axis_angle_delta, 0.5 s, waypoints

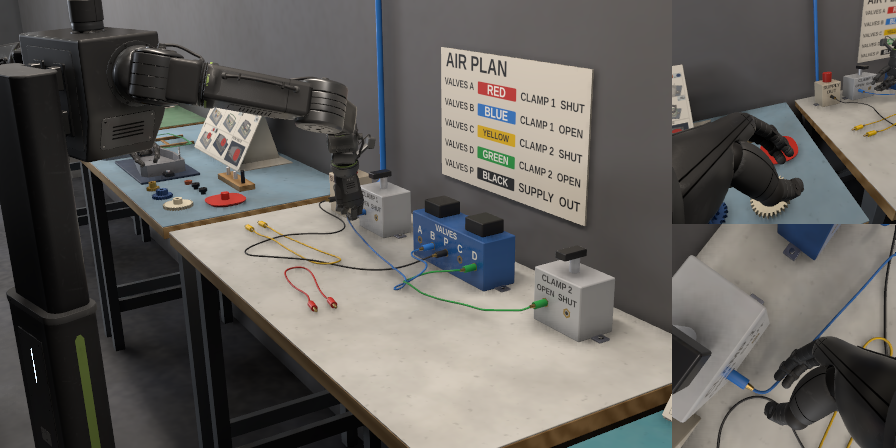R 581 -159 77, 35 67 -65, -17 -64 -75, 24, tips 13 21 104, 20 58 105, 6 58 106, -8 34 55, -18 33 49. L 362 379 151, 4 -59 -81, -97 17 -17, 24, tips 13 -21 104, 20 -58 105, 6 -58 105, -8 -34 55, -18 -33 50. Base. Camera -743 -1594 688, 63 71 -32, 74 -68 -5

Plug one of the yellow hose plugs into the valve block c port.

right position: -6.6 7.8 1.4; rotation: -0.35 -0.26 0.90 36.6; gripper: 2.4; thumb: 0.0 0.0 0.0; index: 0.0 0.0 0.0; middle: 0.0 0.0 0.0; ring: 0.0 0.0 0.0; little: 0.0 0.0 0.1
left position: 0.0 0.1 0.0; rotation: 0.96 -0.24 0.13 0.1; gripper: 2.4; thumb: 0.0 0.0 0.0; middle: 0.0 -0.1 0.0; ring: 0.0 0.0 -0.1; little: 0.0 0.0 0.0
base: 0.0 0.0 0.0
